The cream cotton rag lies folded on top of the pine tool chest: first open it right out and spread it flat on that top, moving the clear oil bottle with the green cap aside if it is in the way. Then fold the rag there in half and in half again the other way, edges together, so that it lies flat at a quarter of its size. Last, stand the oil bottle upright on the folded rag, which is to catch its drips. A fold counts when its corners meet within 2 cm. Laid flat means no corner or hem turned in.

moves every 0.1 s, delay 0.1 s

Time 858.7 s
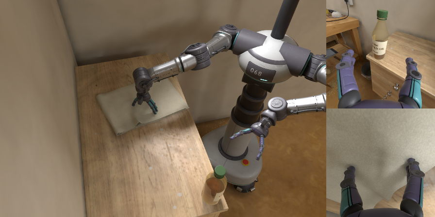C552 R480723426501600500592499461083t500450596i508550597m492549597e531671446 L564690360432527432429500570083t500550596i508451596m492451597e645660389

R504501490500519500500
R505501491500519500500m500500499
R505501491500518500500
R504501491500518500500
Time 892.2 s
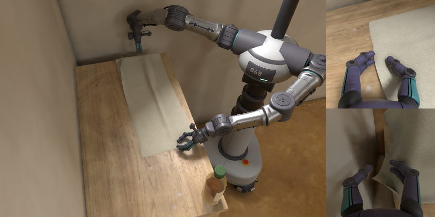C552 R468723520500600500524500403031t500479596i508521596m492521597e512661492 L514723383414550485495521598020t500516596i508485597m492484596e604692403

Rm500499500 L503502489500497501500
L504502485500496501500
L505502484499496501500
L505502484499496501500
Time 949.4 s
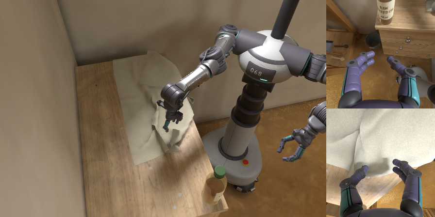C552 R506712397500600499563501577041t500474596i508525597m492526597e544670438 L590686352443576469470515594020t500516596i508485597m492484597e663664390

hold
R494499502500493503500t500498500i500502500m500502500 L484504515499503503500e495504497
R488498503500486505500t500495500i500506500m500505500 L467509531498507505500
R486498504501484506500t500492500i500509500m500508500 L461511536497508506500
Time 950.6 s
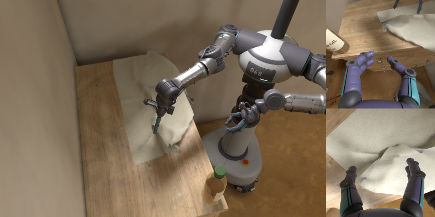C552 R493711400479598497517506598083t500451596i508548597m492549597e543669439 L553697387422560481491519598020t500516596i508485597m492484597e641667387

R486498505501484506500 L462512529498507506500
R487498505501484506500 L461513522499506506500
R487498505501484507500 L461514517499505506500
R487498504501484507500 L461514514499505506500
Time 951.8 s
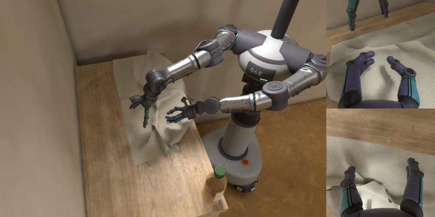C552 R475709406460589479449498586083t500450596i508549597m492550597e541664442 L503715410408538500510523597020t500516596i508485597m492484597e597684410

R498519501
R499516500
R500507500500500500500
hold
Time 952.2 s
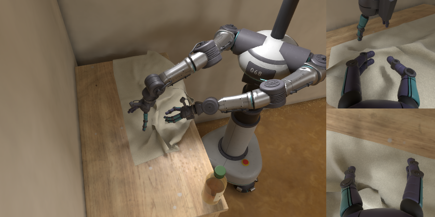C552 R474717406459588476444497583083t500450596i508549597m492550597e539666442 L503715409407538500510523597020t500516596i508485597m492484597e596684411

hold
R501501500 L501501500
R501505500 L501507500
R500509500 L500513501
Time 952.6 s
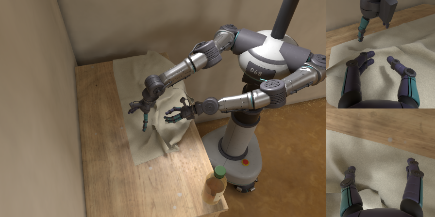C552 R474717406459588476444497583083t500450596i508549597m492550597e539666442 L503715409407538500510523597020t500516596i508485597m492484597e596684411

R500510500 L500515501499500500500
R500509500 L501514500
R500508500 L501511500
R500506501 L500507500
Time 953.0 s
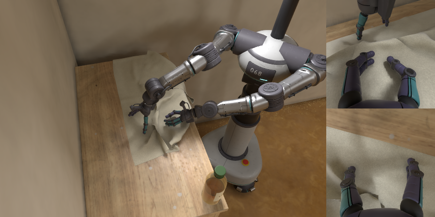C552 R474721406459588476444497583083t500450596i508549597m492550597e538668442 L503721410407538500510523597020t500516596i508485597m492484597e596689412

R501503501 L500503501
R501501500 L500501501
Rm500499500 L500501500
hold
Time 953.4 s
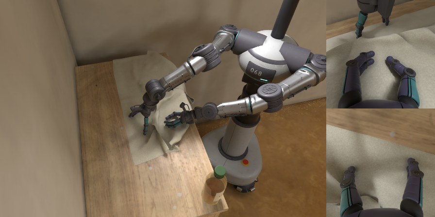C552 R474723406459588476444496583083t500450596i508549597m492550597e538669442 L503723410407538500509523597019t500515596i508485597m492484597e596691412

R499501500 Lm500501500
R495501498499499503500
R490501497496499507500 Lt500501501
R487501496495499508500m500498501
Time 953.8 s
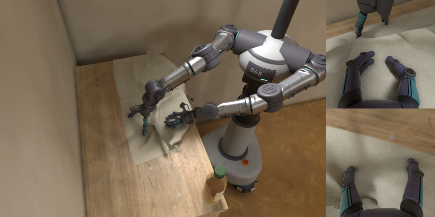C552 R472723406457586475444496582083t500449596i508549597m492550596e538669442 L503723410407538500509523597019t500515596i508485597m492484597e596691412

R486501495495499509500
R485501495495499509500
R485501496495499509500t500502501
R485501495494499509500 L508503499500499499500t500502500
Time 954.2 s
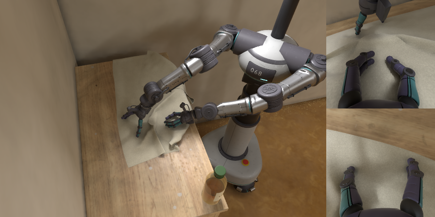C552 R466723404446578467443495582083t500449596i508549597m492549597e536671442 L503723410407537500510523597019t500515596i508485597m492485597e596691412

R486501495495499509500 L518502497500498498500
R491501497497499506500 L523500493500498498500
L523500493500498498500t500504501
R499501500m500499500 L524500495500498498500
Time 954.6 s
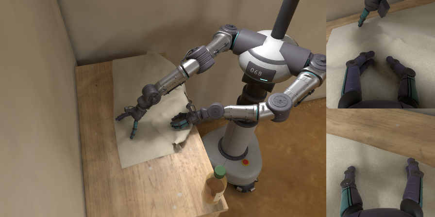C552 R461723402439570462442494581083t500450596i508549597m492549597e533673444 L511723408408540498508523597019t500516596i508485597m492484597e603695404

L524500495500498498500e522508483
L524500495500498498500
Rt500502501 L524501495500498498500
L524501495500498498500
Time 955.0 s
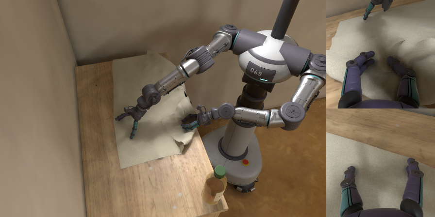C552 R461723402439570462442494581083t500450596i508549597m492549597e533673444 L521723406409542495505522597021t500517596i508485597m492485597e612698397

L524500495500498498500t500501500
L524500495500498497500
L523501495500498497500
L523501495500498498500t500499500
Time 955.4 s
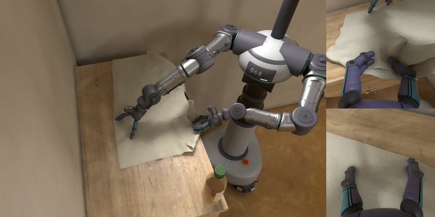C552 R461723402439570462442494581083t500450596i508549597m492549597e533673444 L531723404411545493503522597021t500517596i508485597m492485597e621698391

L523500495500498498500
Rt500502501 L515499497e514502496
L505500499
hold
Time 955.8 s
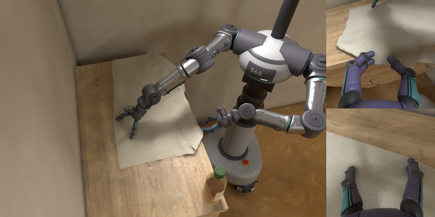C552 R461723402439570462442494581083t500450596i508549597m492549596e533673444 L539723402412547491501522598020t500516596i508485597m492485597e629698388

Rm500499501
hold
hold
hold
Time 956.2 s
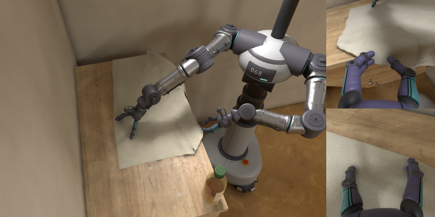C552 R461723402439570462442494581083t500450596i508549597m492549597e533673444 L539723402412547491501522598020t500516596i508485597m492485597e629699389

Rt500502500
R500501500500500500500
hold
hold
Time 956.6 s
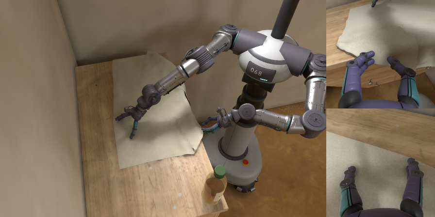C552 R461723402439569462442494582083t500451596i508549597m492549597e533673444 L539723402412547491501522598020t500516596i508485597m492485597e629699389

L498488501
L493479502
Rt500501501 L480485504500501500500
L467495506500502500500
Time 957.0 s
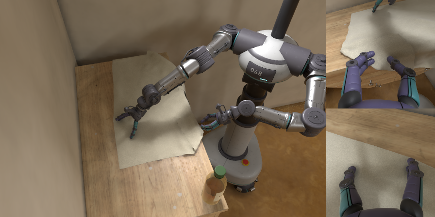C552 R461723402439569462442494582083t500451596i508549597m492550597e533673444 L536717403412547491502522598020t500516596i508485597m492485597e628695388

Rt500500501 L462500508
L463502508500501500500e467499519
Rm500499500 L474507505e476504516
L487512503500501500500e490506509
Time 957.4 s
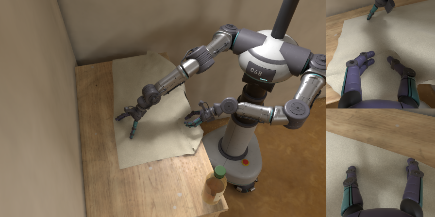C552 R461723402439569462442494582083t500450597i508549597m492549597e533673444 L521718406412547493504522597020t500516596i508485597m492485597e613693395

R500501500t500501500m500499500 L496513501e497507504
Rt500500499 L499510500e500507502
hold
L502501500
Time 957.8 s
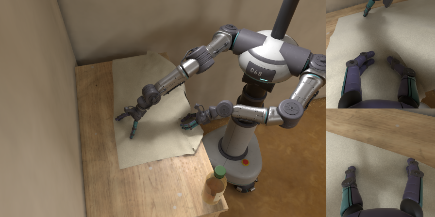C552 R461723402439569462442494581083t500450596i508549597m492549597e533673444 L519723406412547494505522597020t500516596i508485597m492485597e610696398

L510500497500499500500
L519500494500498499500
L524500492
L524500493500499499500
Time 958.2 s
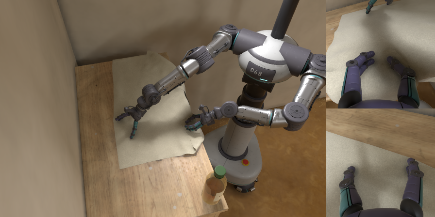C552 R461723402439569462442494582083t500450596i508549597m492549597e533673444 L524723405412548492503522598020t500516596i508485597m492485597e614696395

L523500493500498499500
L523500493500498499500
Rt500501501 L524500493500498499500
L524500493500498499500e521503493
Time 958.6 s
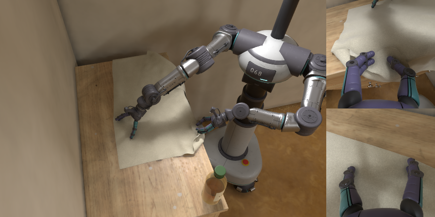C552 R461723402439569462442494582083t500450595i508549597m492549597e533673444 L535723401413549490501522598020t500516596i508485597m492485597e624696390

L523500493500498499500e522503494
L524500493e523500494
L529500492e528498494
Rt500501500 L531500493e531498495
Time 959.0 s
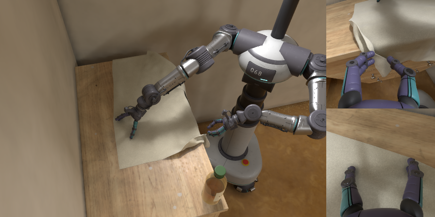C552 R461723402439569462442494581083t500450596i508549597m492549597e533673444 L546723398414550488499522598020t500516596i508485597m492485597e634697387

Rm500499501 L520500496e519499498
Le507499499
hold
L500499500
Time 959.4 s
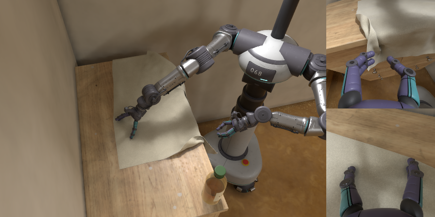C552 R461723402439569462442494582083t500450596i508549597m492550597e533673444 L553723396414550488499522598020t500516596i508485597m492485597e643696385

hold
L500500500
Rt500501501
hold
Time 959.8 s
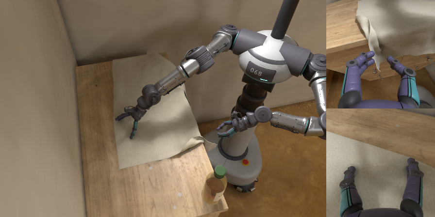C552 R461723402439569462442494582083t500450596i508549597m492549597e533673444 L553723396414550488499522598020t500516596i508485597m492485597e643696385

hold
Rm500498500
hold
Rt500501500
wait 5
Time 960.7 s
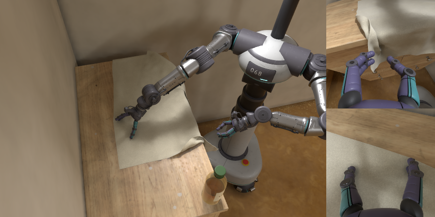C552 R461723402439569462442494582083t500450596i508549597m492549596e533673444 L553723396414550488499522598020t500516596i508485597m492485597e643696385

hold
hold
Rm500499501
hold
hold
hold
Rm500498501
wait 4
L485489505
L469480510500499499500
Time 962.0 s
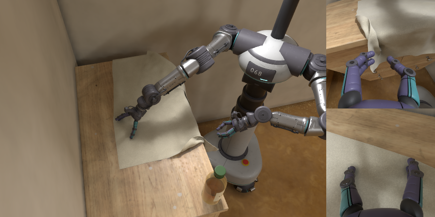C552 R461723402439569462442494582083t500450596i508549597m492549597e533673444 L553723396414550488499522598020t500516596i508485597m492485597e643696385

Rt500501501 L462484510e461491506
L460491507501500500500e462496510
L459498504e463498513
L460503502e464500516
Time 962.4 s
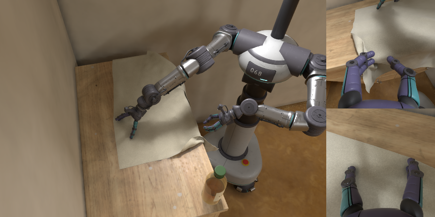C552 R461723402439569462442494582083t500450596i508549597m492549597e533673444 L538716400415550488498521598020t500516596i508485597m492485597e627692388

L472509501
Rt500501500 L487513500
L497512495
Rm500499500 L501508489499499500500
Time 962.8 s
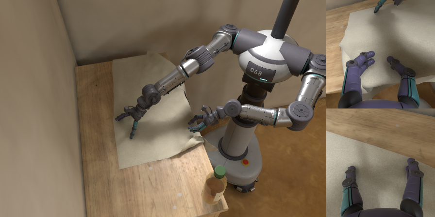C552 R461723402439569462442494582083t500450596i508549597m492549597e533673444 L525720401414550488498521598020t500516596i508485597m492485597e616694393

L504504484500498500500
L505501480500498500500
L506500479500498500500
L506500479500498500500
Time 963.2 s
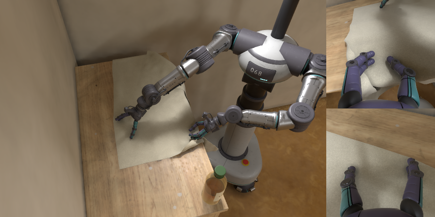C552 R461723402439569462442494582083t500450596i508549597m492549597e533673444 L527722394415550486496521598020t500516596i508485597m492485597e618694392

L506500479500498500500
L505499479500498500500
L505499479500498500500
L505500480500498500500
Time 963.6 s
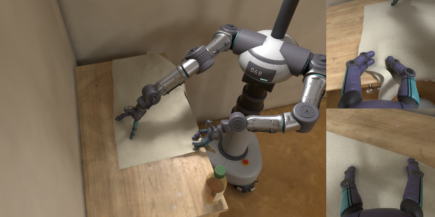C552 R461723402439569462442494582083t500450596i508549597m492549597e533673444 L529722384415550483493521598020t500516596i508485597m492485597e620692391

L503500488
Rm500498501
hold
hold
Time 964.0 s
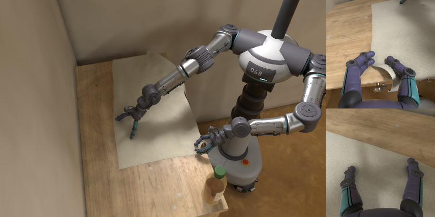C552 R461723402439569462442494581083t500450596i508549597m492549597e533673444 L530722379416550482492521597020t500516596i508485597m492485597e621690390

L500500500
hold
hold
hold
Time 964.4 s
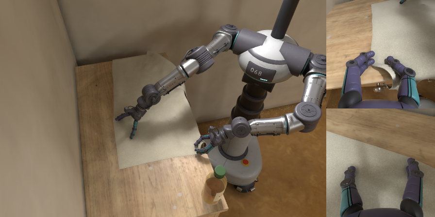C552 R461723402439569462442494582083t500450596i508549597m492549597e533673444 L530722379416550482492521597020t500516596i508485597m492485597e621690390

hold
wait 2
R500488500 L498491500e499498500
R500476503500500499500 L494484501
R499478514502502496500m500501500 L486488510499501500500
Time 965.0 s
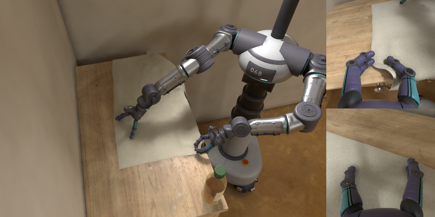C552 R461721402439570462442494582083t500450596i508549597m492548597e533672444 L530721379415550482492521597020t500516596i508485597m492485597e621690390

R498488526504504491500t500499500 L479496517499502500500
R496496535505506488500 L484506513500502500500
R496500541506507486500 L493513506
R497501542506507485500 L499513502
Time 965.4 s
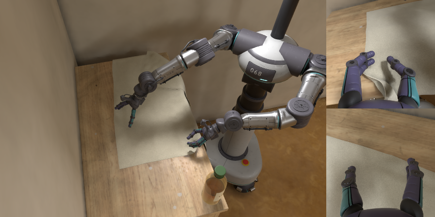C552 R460715412446578469446497584083t500450596i508549597m492549597e533665447 L523719384415550483494522597020t500516596i508485597m492485597e614689394

R497501542506507485500 L500510501
R496501543506507486500 L500505500
R496502542507507486500
R496502541507507485500
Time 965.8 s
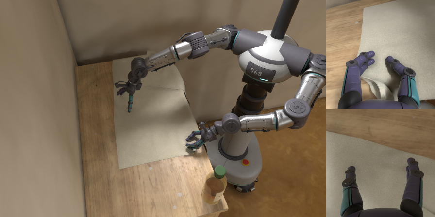C552 R459716431462591481456500590083t500450596i508549597m492550597e527663452 L523723384415550484494521597019t500515596i508485597m492485597e614691394

R497502542506507485500
R497503541506506486500
R497505536506505488500
R498510523504504492500
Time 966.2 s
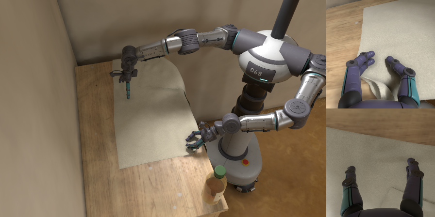C552 R458717450483598494465500594083t500450596i508549597m492550597e520666461 L523723384415550484494521598019t500515596i508485597m492485597e614691394

R499514510 Lm500500499
R500513502
R500510500
R500505500500500500500 Lt500502500
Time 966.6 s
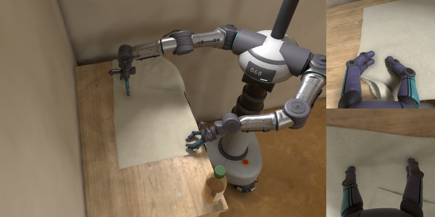C552 R458722456490599497468499595083t500450596i508549597m492550597e516670464 L523723384415550484494521598019t500515596i508485597m492485596e614691394

R500502500t500501500 Lm500500501
hold
hold
R498502490499499503500m500499500 L500502491499498500500
R495502480498498507500t500502501 L500502482499496501500
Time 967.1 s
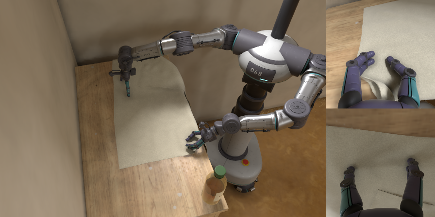C552 R458723456490599497468499595083t500449595i508549597m492550597e516670464 L523723384415550484494521598019t500516596i508485597m492485597e614691394

R494502476498498509500m500498500 L500502478499496502500t500500501
R495502476498499509500 L500502477499496502500
R495502477498499509500m500497501 L501502477499495502500
R494502477498498509500t500502501 L500502477499495502500t500498500
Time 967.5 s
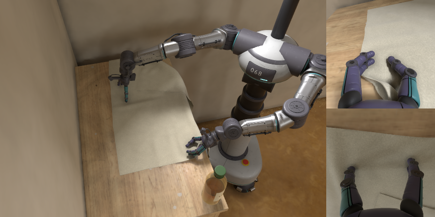C552 R456723448478597494466499594083t500450596i508549597m492551596e518671460 L523723376414547479488522597022t500518596i508485597m492485597e613691395

R494502476498498509500 L500503478499496501500
R495502476498498509500m500497501 L500502478499496501500t500498500
R495502476497498509500 L500502477499495502500t500498500
R495502477497498509500 L500502479499496502500
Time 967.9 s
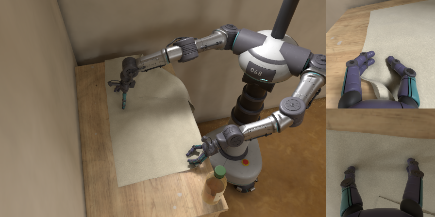C552 R453723438466593489464497593083t500450596i508549597m492550596e520673456 L523723367414544473481522596020t500517596i508485597m492485597e611692397

R497502485 L500502487
R499502494500500502500
Rm500497502 L500502498
hold
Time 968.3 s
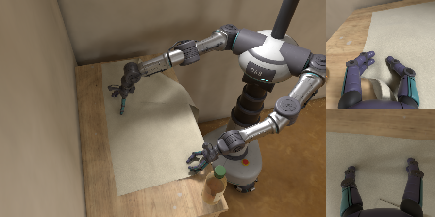C552 R452723432459590486463497593083t500450596i508549597m492549596e521675455 L523723362415542470477522595020t500516596i508485597m492485597e608694399

hold
Lt500499499m500499499
hold
hold
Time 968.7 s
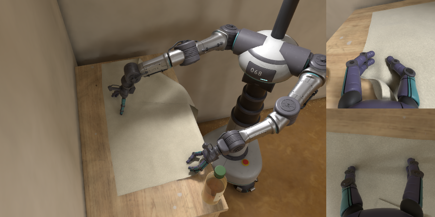C552 R452723432459590486463497593083t500450596i508549597m492549597e521675455 L523723361415542470477522595020t500516596i508485597m492485597e608694399

hold
Lt500499500
Rm500497501
Lm500500501
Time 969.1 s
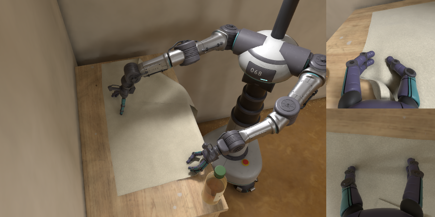C552 R452723432459590486463497593083t500450596i508549597m492549597e521675455 L523723361415542470477522595020t500516596i508485597m492484596e608694399

Rt500502500i500499500
R500493500t500505500i500496500m500495500
R501482500500502499500t500508500i500493500m500492500
R504481501500507498500t500509500i500491500m500491500 Lt500500501m500501500
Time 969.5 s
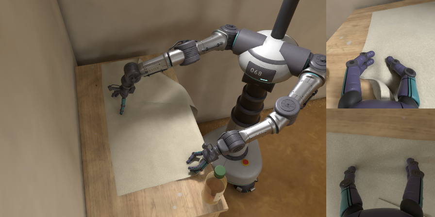C552 R452721432459590486463497593081t500453596i508546597m492546597e522673455 L523723361415542470477522595019t500515595i508485597m492484597e608694399

R508488502499511496500t500510500i500490500m500491500
R510495503499515494500t500509500i500489500m500490500
R511498504499517494500t500507500i500489500m500489500
R512500504498517494500t500505500i500490500m500490500
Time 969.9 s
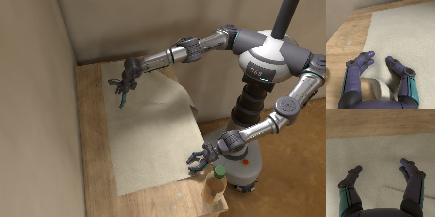C552 R455716433462592492478500598061t500464596i508536597m492536597e523670453 L523723361415542470477522595019t500515596i508485597m492484597e608694399

R512500504498517493500t500505500i500490500m500490500 Lt500501500m500501500
R511500504499517493500t500506500i500491500m500491500
R511501504499518493500t500507500i500495500m500495500
R512501504498518493500t500508500i500496500m500496500
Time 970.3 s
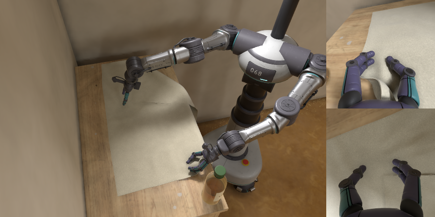C552 R460716435470596498504503600043t500470596i508524597m492524597e526669451 L523723361415542470477522595019t500515596i508485597m492485597e608694399

R512500504498517494500t500501500i500497499m500497499
R512500505499517494500t500513497i500487497m500487497 Lt500501501
R512501505499517493500t500502500i500499500m500499500
R512501504498517493500t500502500e501494501
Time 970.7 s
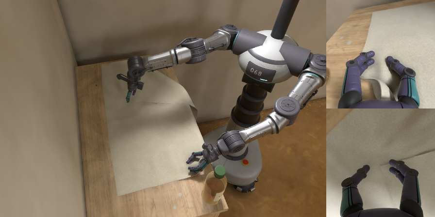C552 R465717437480598502532504595029t500477596i508518596m492518596e527668450 L523723361415542469477522595019t500515596i508485597m492485597e608694399

R511500504498518493500m500505501
R511500505498518493500i500503500 Lt500502500
R512500504499517493500
R512500504499517494500
